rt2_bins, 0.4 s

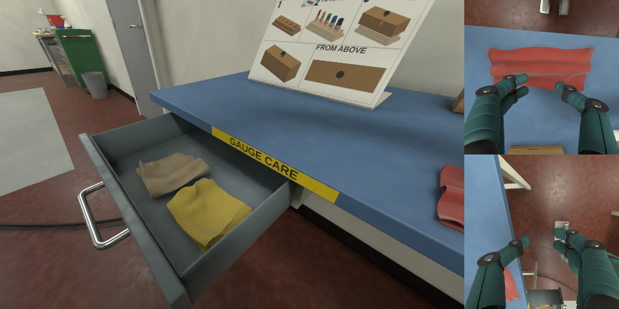R 273 -402 985, 1 0 -100, -100 0 -1, 36, tips 0 -27 146, 12 26 146, -12 26 147. L 463 -130 959, 1 2 -100, -1 100 2, 42, tips 0 30 145, 12 -29 147, -12 -29 147. Base. Head 46 36. Camera 168 63 1031, 57 58 -58, 72 -70 0

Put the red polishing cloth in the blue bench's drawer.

0 128 128 128 128 128 128 181 128 128 128 128 128 128 128 128 128 128 129 106 127 127 130 170 128 128 128 128 128 128 128 128 128 128 128 128 128 128
